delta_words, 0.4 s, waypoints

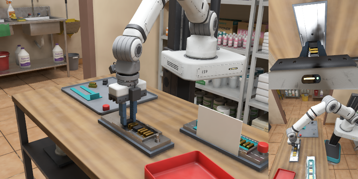R -20 393 819, 0 100 0, 79 0 61, 26. Base. Camera 1316, 0 34 94, 100 0 0

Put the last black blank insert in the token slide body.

R down 3 away 1 tipaway 0 open 15 B500500500
